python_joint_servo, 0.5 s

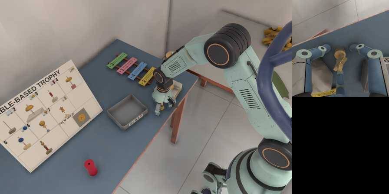R joints 7 33 105 2 32 -51, 461 -63 17, 0 0 -100, 75 66 0, 55, tips 0 -36 147, 30 17 146, -30 17 147. Torso joints 230. Base. Camera 131 526 976, 36 -49 -79, -81 -59 0
arm.servo_j([0.128, 0.583, 1.828, 0.043, 0.562, -0.885])
arm.gripper.move(0.055)
arm.move_thumb(0.000, -0.036, 0.147)
arm.move_index(0.030, 0.017, 0.146)
arm.move_middle(-0.030, 0.017, 0.147)
torso.move(0.230)
base.move(0.000, 0.000, 0.000)

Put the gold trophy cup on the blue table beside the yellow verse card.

arm.servo_j([0.129, 0.502, 1.829, 0.039, 0.642, -0.871])
arm.gripper.move(0.056)
arm.move_index(0.032, 0.018, 0.146)
arm.move_middle(-0.032, 0.018, 0.146)
